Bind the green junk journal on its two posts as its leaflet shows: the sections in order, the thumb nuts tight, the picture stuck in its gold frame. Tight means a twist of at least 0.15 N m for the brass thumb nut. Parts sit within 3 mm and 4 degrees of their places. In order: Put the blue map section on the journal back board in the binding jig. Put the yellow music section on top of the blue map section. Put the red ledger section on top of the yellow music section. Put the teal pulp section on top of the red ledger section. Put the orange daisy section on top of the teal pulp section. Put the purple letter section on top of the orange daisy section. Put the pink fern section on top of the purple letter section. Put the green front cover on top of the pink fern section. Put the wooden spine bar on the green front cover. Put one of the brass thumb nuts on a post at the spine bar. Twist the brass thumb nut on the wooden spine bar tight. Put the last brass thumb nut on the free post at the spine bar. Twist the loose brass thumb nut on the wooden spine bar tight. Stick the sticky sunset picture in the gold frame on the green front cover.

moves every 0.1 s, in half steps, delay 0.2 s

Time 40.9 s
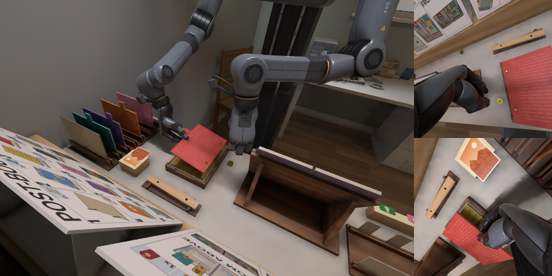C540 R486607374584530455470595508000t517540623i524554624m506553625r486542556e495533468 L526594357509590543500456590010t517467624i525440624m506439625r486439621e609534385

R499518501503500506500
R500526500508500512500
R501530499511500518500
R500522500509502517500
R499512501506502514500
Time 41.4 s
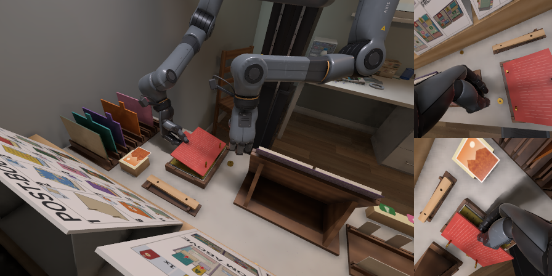C540 R486612374582538456463592511000t517540623i524554624m506553625r486542556e496533467 L526594357509590543500456590010t517467624i525440624m506439625r486439621e609534385

R500506500505500510500
hold
hold
Rt504526488i499485493m500486492
Rt501509497i500495498m500495498
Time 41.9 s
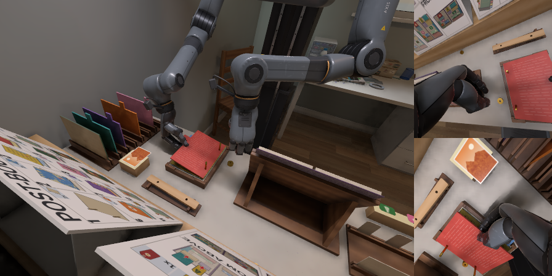C540 R486615374578546458456588515000t517540623i524554624m506553625r486542556e497533466 L526594357509590543500456590010t517467624i525440624m506439625r486439621e609534385

R499500501t500499500i500501500m500501500
Rt500499500i500501500
Rt500498500i500501500m500501499
Rt500498499i500501499m500502499
R500500500t500495500i500505500m500507499r500499502
Rt500492500i501509499m500510499r500499505
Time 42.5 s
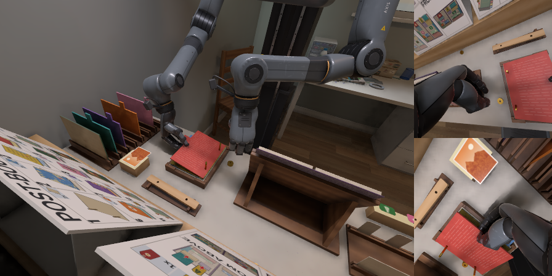C540 R485615374578546458456588515003t517537623i524557625m506556625r486542556e497533466 L526594357509590543500456590010t517467624i525440624m506439625r486439621e609534385

Rt500494501i501507500m500507500r500499505
Rr500499506
Ri500499500m500503501r500499505
R496502502i500499501m500503501r500499504
R492502506m500504501
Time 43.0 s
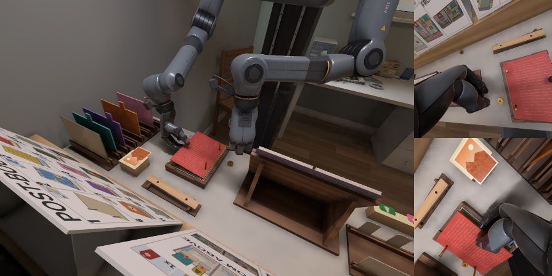C540 R485615374578547458455588515018t517530623i525565624m506562624r487541563e497533466 L526594357509590543500456590010t517467624i525440624m506439625r486439621e609534385

R483496509499498501500r500500501
R478486512499496504500m500503501r500500501
R472466512498490509500m500499500
R467450513496482516500m500498500
R465436508494474524500
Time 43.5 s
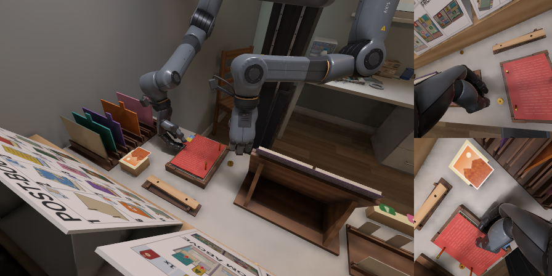C540 R482614376578548459454588514019t517530624i525564625m506566625r487540566e495533468 L526594357509590543500456590010t517467624i525440624m506439625r486439621e609534385

R462432503493468529500
R456440500490464532500
R449452499491462533500
R445460495491462533500
R443464491490464534500
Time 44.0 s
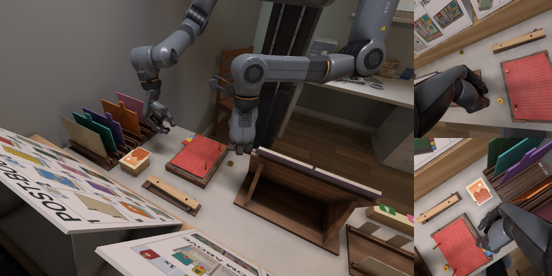C540 R470597378572565476432572492018t517530624i525564625m506564625r487540567e489531475 L526594357509590543500456590010t517467624i525440624m506439625r486439621e609534385

R445466492490464534500
R443464494490462534500
R445466495491462536500e464474510
R445468495490464534500
R440472497490464534500
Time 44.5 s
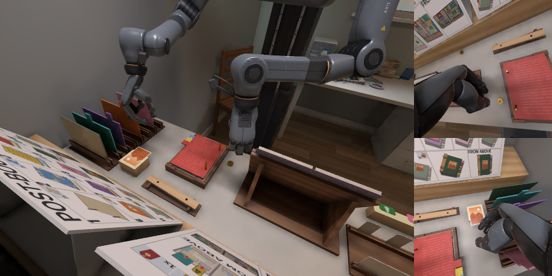C540 R454588377552585493421545460018t517530624i525564625m506564625r487540567e479526476 L526594357509590543500456590010t517467624i525440624m506439625r486439621e609534385

R433476498490462534500
R426482497491462533500
R418490498491464533500
R406494495490464534500
R401500495490466534500
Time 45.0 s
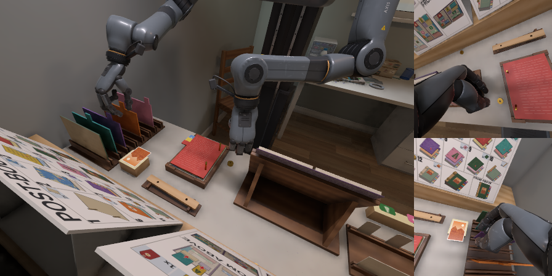C540 R435582376524597499431516430018t517530624i525564625m506564625r487540567e471519479 L526594357509590543500456590010t517467624i525440624m506439625r486439621e609534385

R412502498493472529500
R428502501494478521500
R451502503495484514500
R469500504496492510500
R487500502
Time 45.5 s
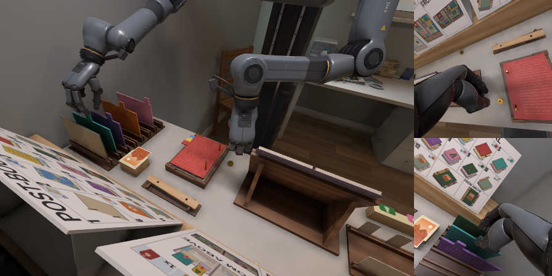C540 R413582375500600495450496414018t517530624i525564625m506564625r487540567e465513476 L526594357509590543500456590010t517467624i525440624m506439625r486439621e609534385

R497500500
R500500500500500500500
hold
R500504500
R501518499
R503534500
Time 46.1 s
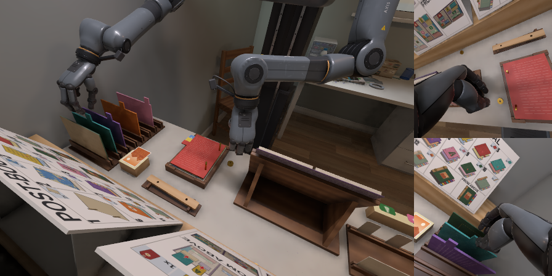C540 R408582376496600494453493412018t517530624i525564625m506564625r487540567e464512475 L526594357509590543500456590010t517467624i525440624m506439625r486439621e609534385

R503548500
R501554499
R500544500
R499528501
R499512501
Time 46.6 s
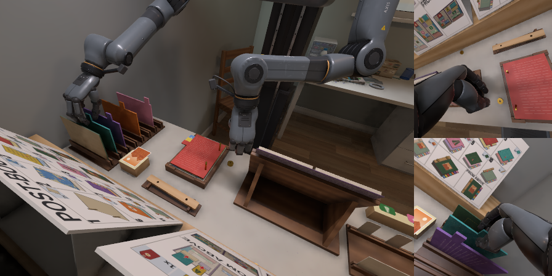C540 R408593376497600494453493412018t517530624i525564625m506564625r487540567e467514470 L526594357509590543500456590010t517467624i525440624m506439625r486439621e609534385

hold
hold
hold
hold
hold
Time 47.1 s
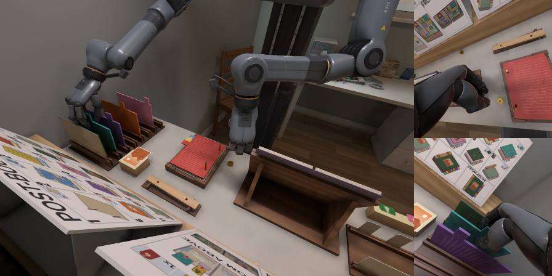C540 R408596376496600494453493412018t517530624i525564625m506563624r487540567e468515468 L526594357509590543500456590010t517467624i525440624m506439625r486439621e609534385

Rt500505500i499494499m500496500
Ri499494500
Rt500505500i499494500m500495500
Rt500504500i500495500m500495500
Rt500504500i499494500m500495500
Rt500504500i499494500m500495500
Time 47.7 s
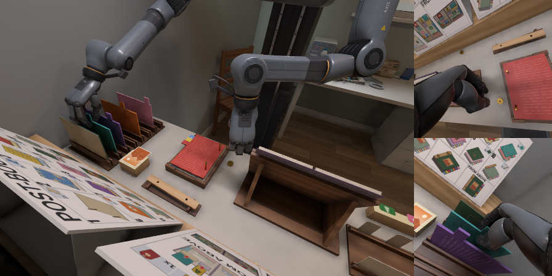C540 R408596376496600494453493412008t517534624i525558625m506559625r487540567e468515468 L526594357509590543500456590010t517467624i525440624m506439625r486439621e609534385

Rt500501500i500497500m500497500
Rt502514495i499493497m500494497r500500499
Rt504528487i499487493m500489493r500500497
Rt506537480i499482490m500484490
Rt505535481r500500497
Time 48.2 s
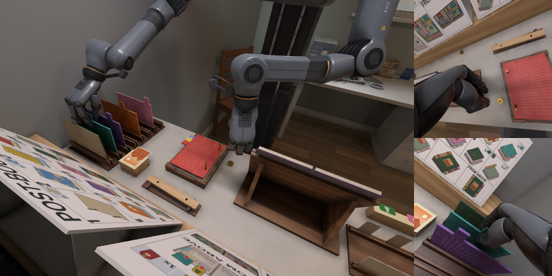C540 R408596376496600494453493412000t517538624i524553625m506554625r487540566e468515468 L526594357509590543500456590010t517467624i525440624m506439625r486439621e609534385

Ri498480490m500483490r500500497
Rr500500497
Rr500500497
hold
R500494500t506534482r500501497
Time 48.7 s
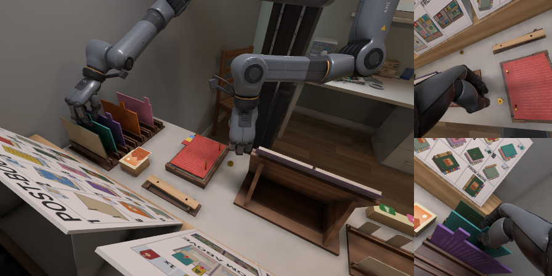C540 R408596376496600494453493412000t516540623i524554624m506554624r487540561e468515468 L526594357509590543500456590010t517467624i525440624m506439625r486439621e609534385

R500486500
R504474498
R514460494r500501499
R532452486
R553452475e498502523
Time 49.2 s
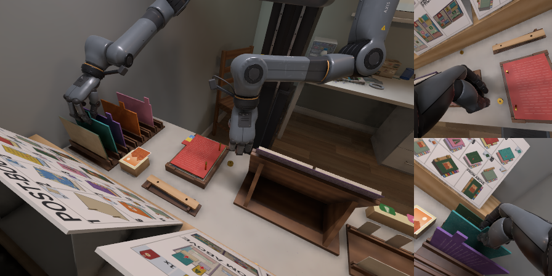C540 R409592375496600494453493412000t516540623i524553624m506554624r487541558e467514470 L526594357509590543500456590010t517467624i525440624m506439625r486439621e609534385

R572454463r500501499
R587460453
R596464447
R598466447
R594470451501502496500
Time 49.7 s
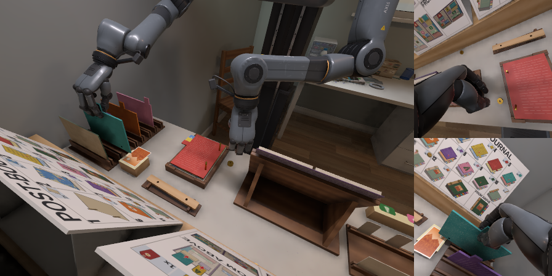C540 R424581368496600494453493412000t516540623i524554624m506554624r486543557e468516474 L526594357509590543500456590010t517467624i525440624m506439625r486439621e609534385

R585474458501504493500
R570482469504510487500
R552490482506516481500
R534498496509522476500
R521506506509526470500
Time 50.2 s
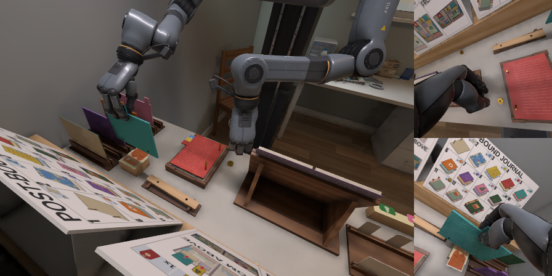C540 R449573355503600496448498415000t516540623i524554624m506554624r486543556e475521468 L526594357509590543500456590010t517467624i525440624m506439625r486439621e609534385

R516512512509528467500
R516516515510528466500
R518516513511528467500
R519516515510528468500e507504493
R518516519510530468500
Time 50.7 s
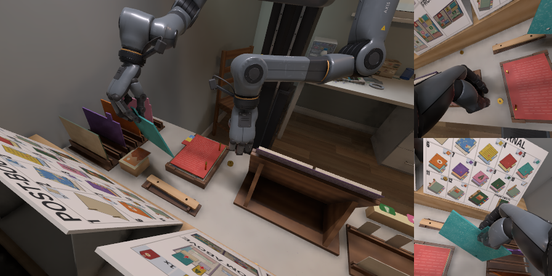C540 R456576358531595500431523431000t516540623i524554624m506554624r486543556e478523464 L526594357509590543500456590010t517467624i525440624m506439625r486439621e609534385

R516518521510530466500
R519520520510528466500
R521520522510528468500
R521520522510528468500
R521520522510528466500
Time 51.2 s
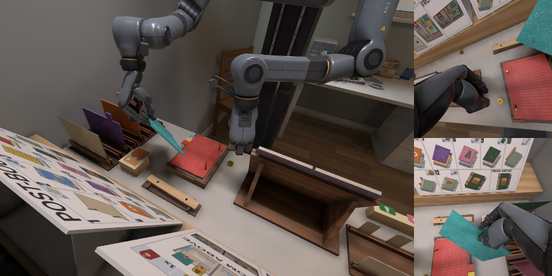C540 R462580363559581496427551455000t516540623i524554624m506554624r486543556e482525462 L526594357509590543500456590010t517467624i525440624m506439625r486439621e609534385

R521522525510530466500
R522524526510530468500
R525522526510528468500
R526522524510528466500
R528522523510528466500
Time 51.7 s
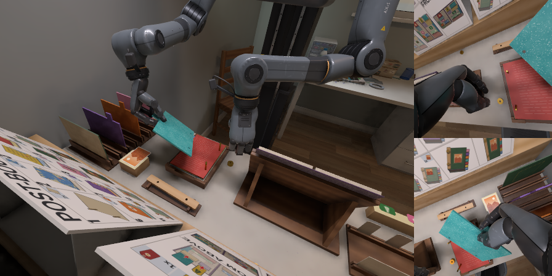C540 R469586369578560483437575480000t516540623i524554624m506554624r486543556e486529464 L526594357509590543500456590010t517467624i525440624m506439625r486439621e609534385

R529524527511528467500t507534482
R532524527510528468500
R532524527510528468500
R533524523507524471500
R533526514506520479500e518508516
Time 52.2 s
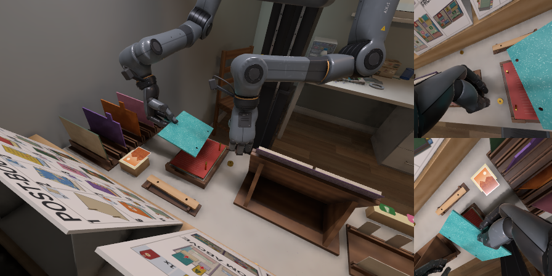C540 R477591375586537465462592502000t516540623i524554624m506554624r486543556e493532467 L526594357509590543500456590010t517467624i525440624m506439625r486439621e609534385

R533526503504514484500e503502514
R530526497502506491500e500500506
R522522493501502496500e503500497
R515514492
R510508495
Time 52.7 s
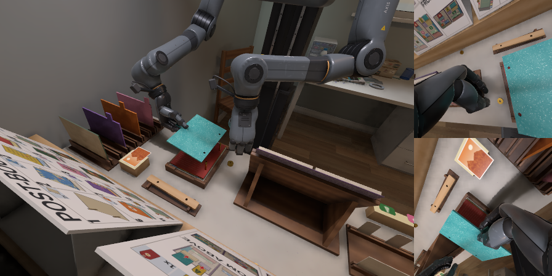C540 R486598377586525455478597511000t516540623i524554624m506553624r486543556e497534471 L526594357509590543500456590010t517467624i525440624m506439625r486439621e609534385

hold
hold
hold
R500506500500500503500
R500516500502500504500
R501522499500500506500
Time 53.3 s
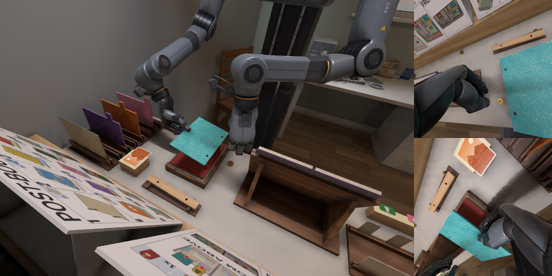C540 R488600376586524454478597511000t516540623i524554624m506553624r486543556e498534470 L526594357509590543500456590010t517467624i525440624m506439625r486439621e609534385

R501524499500498506500
R500524500
R500520500e490496496
R500514500e492496500
R500508500e496498499
